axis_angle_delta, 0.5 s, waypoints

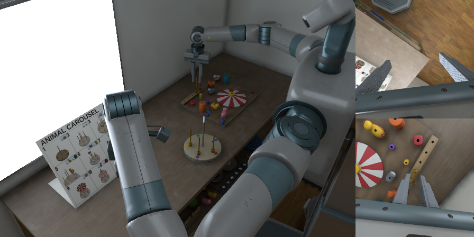R 683 -458 866, -1 0 -100, 98 22 -1, 24. L 384 480 1154, 0 0 -100, -55 83 0, 128. Base. Camera 19 877 1818, 39 -67 -63, -86 -50 -1

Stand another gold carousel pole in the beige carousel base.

right position: 0.0 0.0 -0.7; rotation: -0.02 -0.55 0.83 0.7; gripper: 0.0
left position: 0.0 0.1 0.0; rotation: 0.00 0.80 -0.61 0.7
base: 0.0 0.0 0.0
